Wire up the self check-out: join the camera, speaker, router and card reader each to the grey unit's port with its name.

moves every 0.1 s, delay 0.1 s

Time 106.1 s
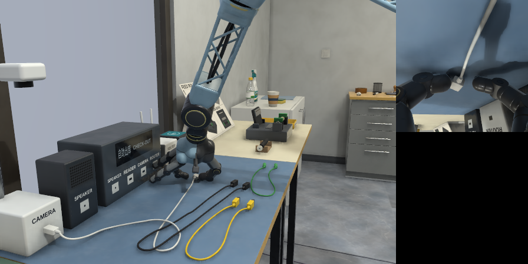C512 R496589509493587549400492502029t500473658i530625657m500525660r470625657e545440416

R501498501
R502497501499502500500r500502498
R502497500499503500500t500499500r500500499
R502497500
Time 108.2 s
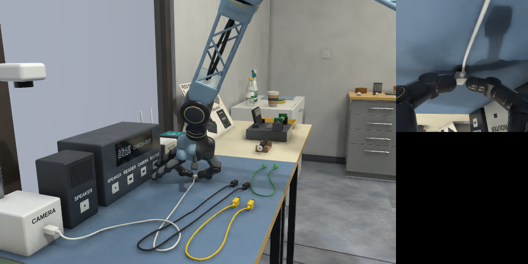C512 R497587510496588548401492507011t500480657i530622659m500514659r470619662e546438417

Rt500502499i500492506r500494504
Ri500492506m500498500
Rt500501500i500492505r500499500
Rm500499500r500497501
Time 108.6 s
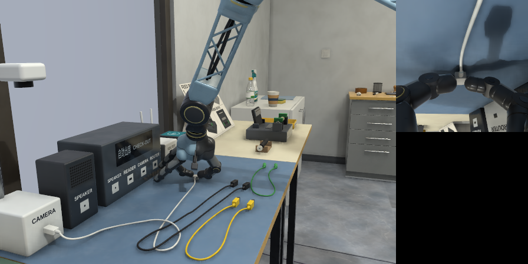C512 R497587510496588548401492507010t500480657i530614666m500514659r470611668e546438417

Rt500499500r500498501
Rt500501500i500502499r500501499
Ri500505497r500505497
Ri500506496r500507496
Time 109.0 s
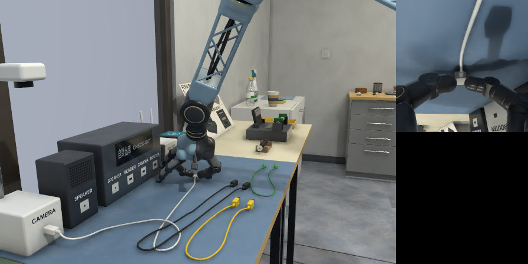C512 R497587510496588548401491507010t500480658i530611667m500514660r470610668e546438417

R500501500i500505496r500506496
R500502500i500505496r500504497
R500503500i500504497r500504496
Rr500507494
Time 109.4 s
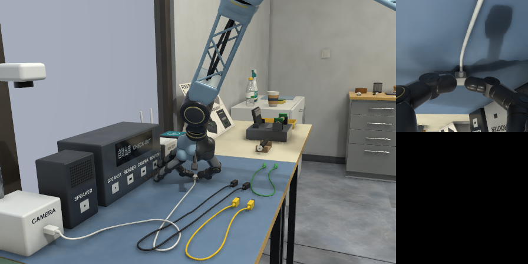C512 R497588509496588548401492507010t500481658i530617663m500514660r470615665e546439417

R500502500i500502498
R500502500
R500503500i500502499
hold
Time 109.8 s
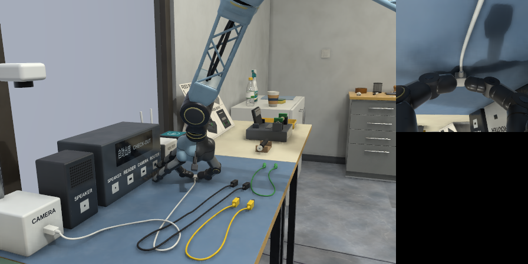C512 R497588509496588548401492507010t500481658i530620661m500514660r470618663e545439417

hold
hold
R500501501i500501499
R500500501r500504496
R500499500
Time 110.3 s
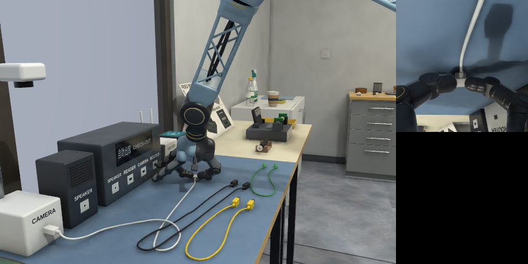C512 R497588510496588548401492507010t500481658i530622660m500514659r470619662e545439417

R500498500
Ri500499500
Rm500499500
hold
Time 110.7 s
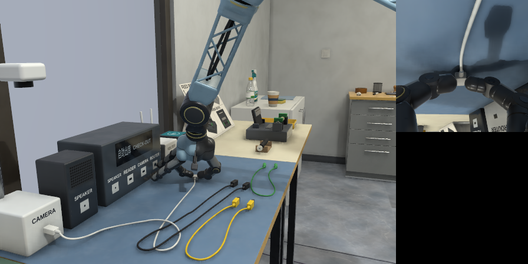C512 R497588510496588548401492507010t500481658i530621660m500514660r470617663e546439417

hold
Rt500502499m500496498
Rt500503499i500498502m500495498r500503497
Rm500494498r500502498
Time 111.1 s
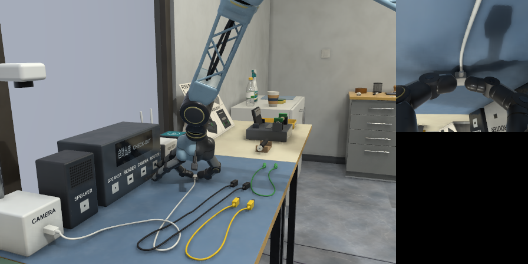C512 R497588510496588548401492507010t500481658i530621659m500514660r470617663e546439417

Rt500504498i500496503m500493497r500501499
Rt500505498i500494505r500501499
Ri500493505m500492496r500501500
Rt500506497i500494505m500491495r500500499
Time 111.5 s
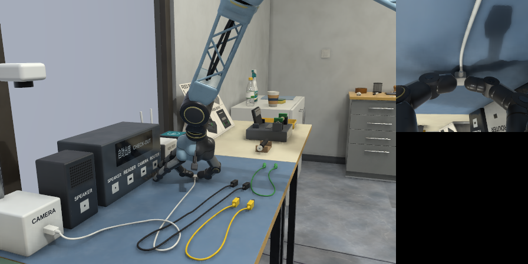C512 R497588510496588548401492507010t500481658i530616663m500514660r470614666e546439417

Rt500507497i500492505m500490495r500499500
R500499500i500492505r500495503
Rt500508496i500492505m500489494r500492505
R501498500i500493504m500488493r500492505
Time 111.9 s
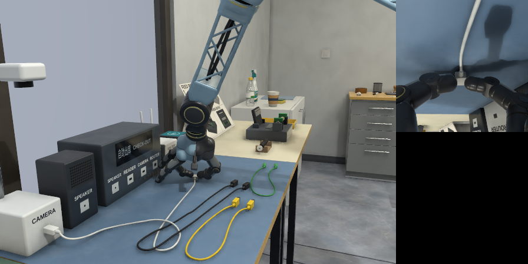C512 R497587510496588548401491507010t500481658i530609668m500514660r470611667e546438417

R501497500i500494504m500487493r500493504
R500496500t500509495i500496503m500486492
R500494500i500498501r500499500
R500493500i500500499m500485491
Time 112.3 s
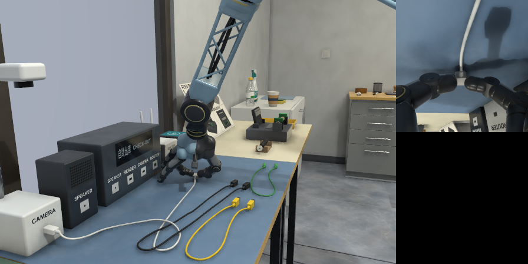C512 R497586510496588548401491507010t500481658i530604672m500514660r470603672e546437417

R500491501t500510495i500501499m500484491r500502499
R500491500t500511494m500483490r500501500
R500490500
R501489499t500512493i500499501m500482489
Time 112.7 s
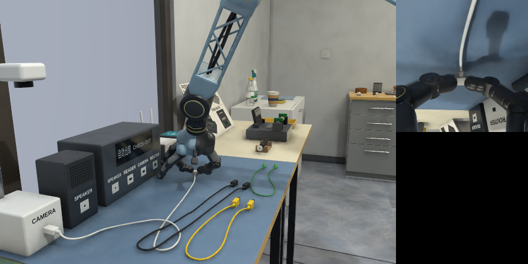C512 R497583510496588548401492507009t500481658i530605671m500514660r470605671e548435417

R502488500r500499501
R502489500i500498501m500481488r500499501
R502492500
R501495499t500513492i500498501m500480487r500499500
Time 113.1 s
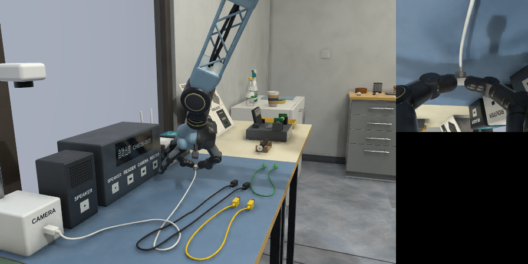C512 R498578509496588548401491506009t500481658i530603672m500513660r470604672e550431416

hold
R500499500t500514491i500498501m500478486r500498500
Rt500515491i500497501r500497501
hold
Rt500516490i500497502m500476485r500497502
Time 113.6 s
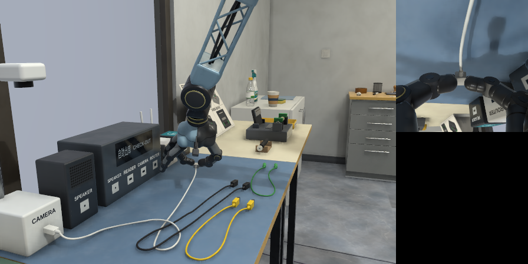C512 R498577509496588548401492507009t500481659i530600673m500513660r470601673e550431416

Ri500507496m500476484r500507496
Ri500515491r500515491
Ri500515491r500515491
Ri500514490r500514490
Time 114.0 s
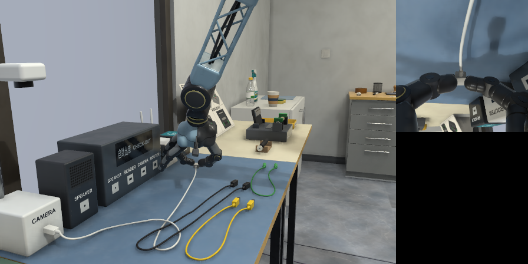C512 R498577509496588548401492507009t500481659i530609669m500513660r470610668e550431416

Ri500512491r500512491
Ri500510493r500510492
Rr500507494
Ri500504496
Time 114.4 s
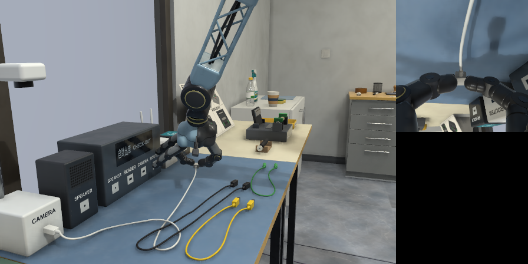C512 R498577509496588548401492507009t500481659i530624657m500513660r470624657e550431416

hold
hold
R500499499500498500500
R499498498500495499500
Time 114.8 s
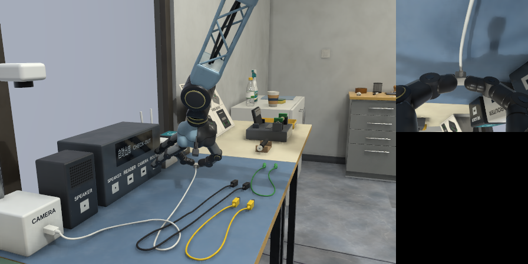C512 R498577509496588548401492506009t500481659i530626655m500513660r470626656e550431416

R498496497500492499500
R497495496500489499500
R496495495500487499500
R495495495500487499500
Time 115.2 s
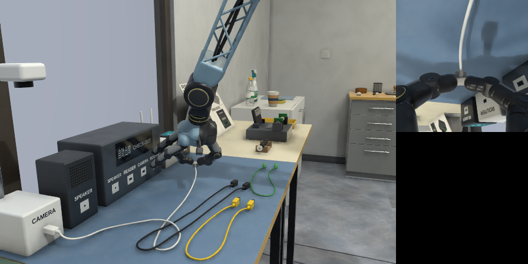C512 R497576508490588547401493491009t500481659i530626655m500513660r470626655e553427418

R494495495500486499500
R495496495500486499500
R494496494500486500500
R494497494500486500500
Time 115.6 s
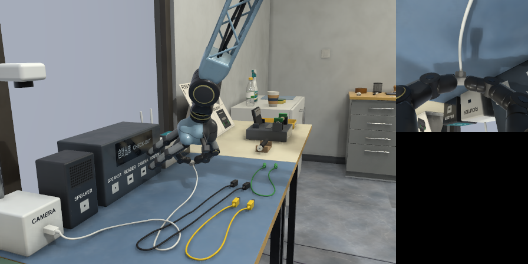C512 R494574505482588545404495472009t500481659i530626655m500513660r470626655e556423421

R494499494500486500500
R494500494500486500500
R492500493500486500500
R492500492500485500500
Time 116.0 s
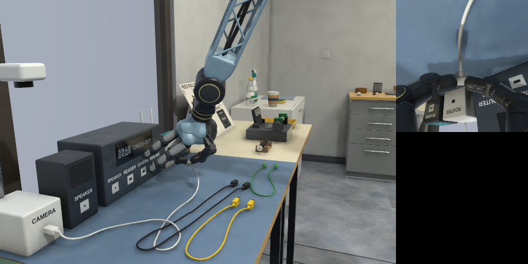C512 R491574503474588541411495454009t500481659i530626655m500513660r470626655e559421426

R492501492500485500500
R491502490500486501500
R490502490499486501500
R489502491499486500500
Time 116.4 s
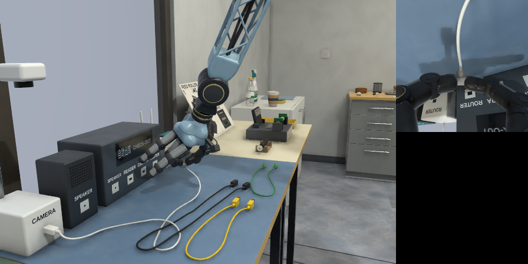C512 R487574498466587535423495437009t500481659i530626655m500513660r470626655e562419432

R489501494499486500500
R489502493500485500500
R489503494500485501500
R489503495499486501500
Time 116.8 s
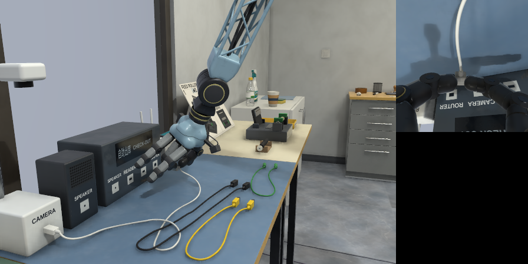C512 R483575496460587528437496422009t500481659i530626655m500513660r470626655e566419442

R488503498499487500500
R487503501499487500500
R486504504499486500500
R486505508499485501500
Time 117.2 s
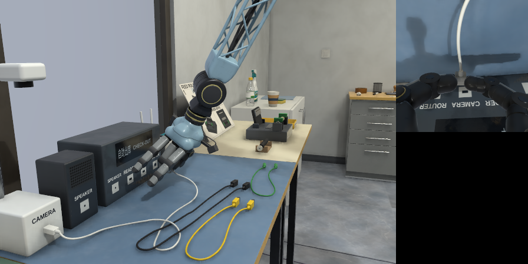C512 R477577495456588519453496412009t500481659i530626655m500513660r470626655e571422457

R485504510499486501500
R485504510499488501500
R486503509499491501500
R489503507499494501500
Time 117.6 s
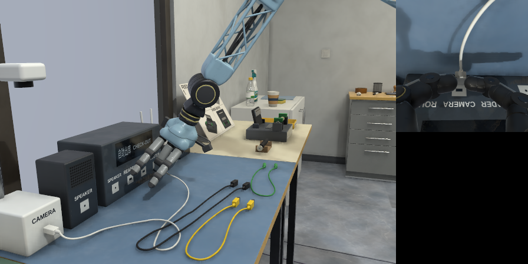C512 R471578499453588511468495405009t500481659i530626655m500513660r470626655e578431476

R491502505
R493502504500499500500
R495502502
R497501501
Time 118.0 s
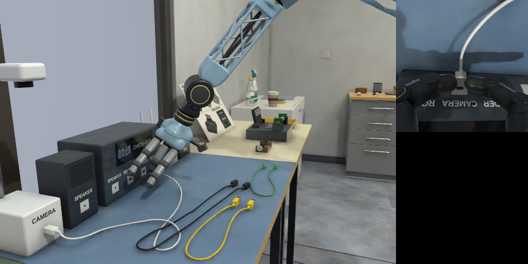C512 R468579501453588510471495404009t500481659i530626655m500513660r470626655e579435480

R498499500500500501500
hold
R500500500
hold
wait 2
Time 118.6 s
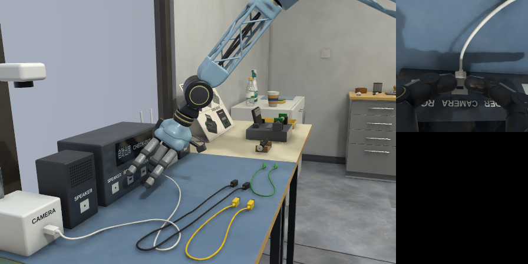C512 R468579501452587510471495404009t500481659i530626655m500513660r470626655e579435480

R499500500
R497500501
R496500501
R496500501
R496500500
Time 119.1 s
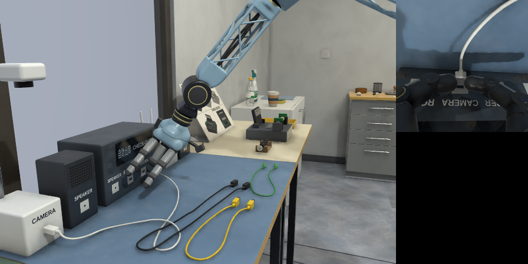C512 R466579501452587510471495404009t500481659i530626655m500513660r470626655e579436481

R496500500
R496500501
R497500501
R497500501
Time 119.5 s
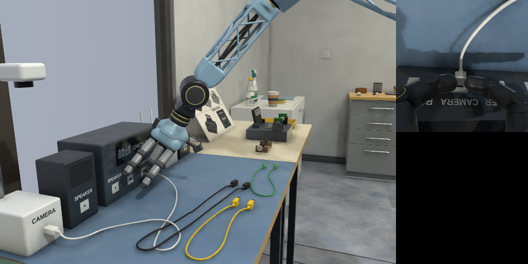C512 R465579501452587510471495404009t500481659i530626655m500513660r470626655e578437481

hold
R497500501
R497500501
R496500501
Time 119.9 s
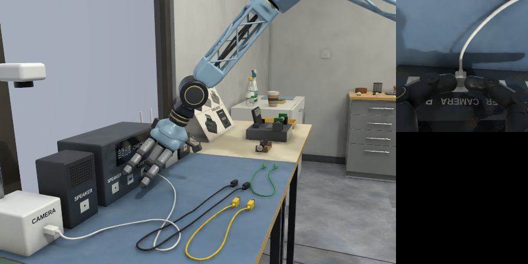C512 R464579502453587510471495404009t500481659i530626655m500513660r470626655e578437482

hold
R495500502
hold
hold
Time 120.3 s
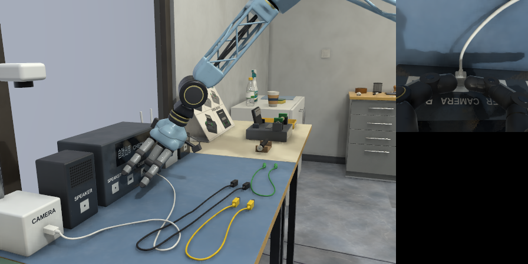C512 R464579502453588510471495404009t500481659i530626655m500513660r470626655e578438482

R496500501
hold
hold
hold
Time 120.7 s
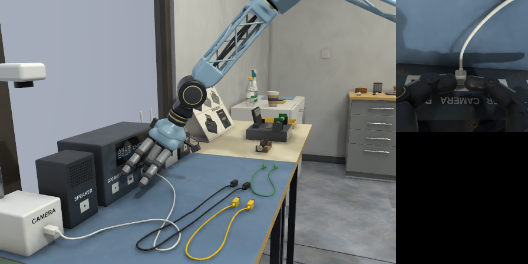C512 R463579502453588510471495404009t500481659i530626655m500513660r470626655e578438482

hold
hold
hold
hold
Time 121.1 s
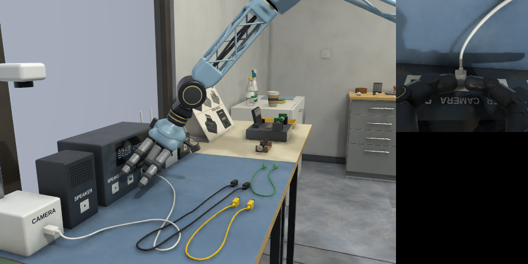C512 R463579502453587510471495404008t500482658i530626655m500513660r470626655e578438482

hold
hold
R500500500
hold
hold
Rt500508509m500492502
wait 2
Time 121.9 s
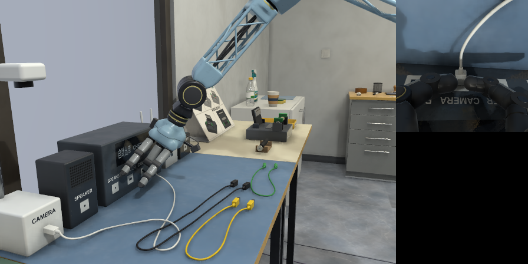C512 R463579502452587510471495404005t500483663i530626655m500512663r470626655e578438482

Rt500506503
Rt500505503
Rt500506503
Rt500506504
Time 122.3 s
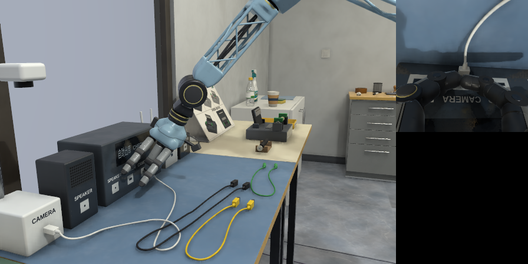C512 R464579503452587510471495404000t500488669i530626655m500507664r470626655e578437482

Rt500506503
R497502498t500506503
Rt500506503
Rt500506503
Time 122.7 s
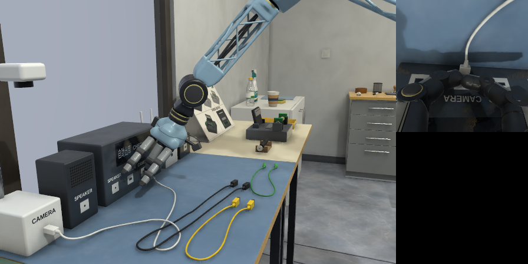C512 R464579503452587510471495404000t500490673i530626655m500508664r470626655e578438482

hold
hold
hold
hold
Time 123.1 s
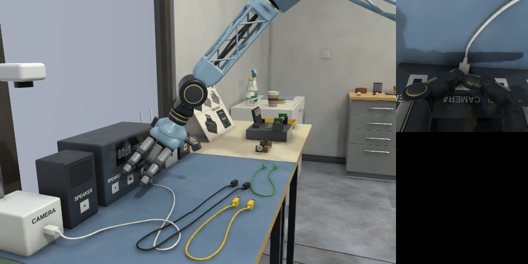C512 R464579502453588510471495405000t500493676i530626655m500510665r470626655e578437482

Rt500504500
Rt500505501
Rt500505502
Rt500505502
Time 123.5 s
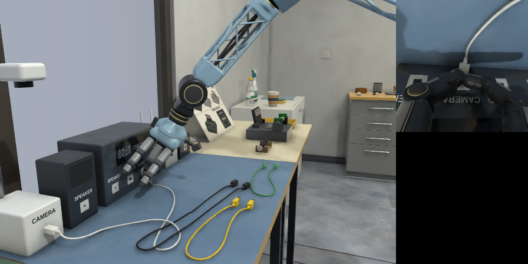C512 R464579502453588510471495405000t500494677i530626655m500511666r470626655e578437482

Rt500505501
hold
Rt500506500
Rt500507500
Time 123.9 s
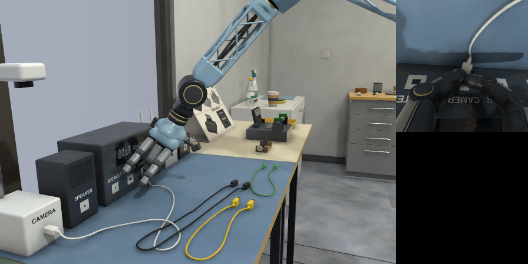C512 R464579502453588510471495404000t500496679i530626655m500513666r470626655e578438482

Rt500507500
Rt500507499
Rt500507499
Rt500508499
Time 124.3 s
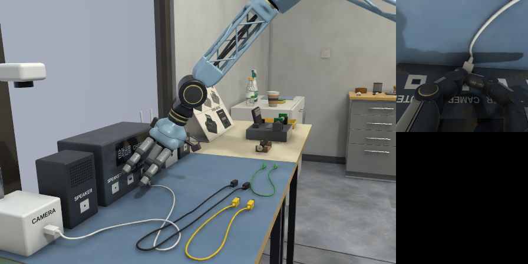C512 R464579502453588510471495404000t500499681i530626655m500515668r470626655e578438482

Rt500508499
Rt500508498
R498501499t500508498
R499500499t500509498
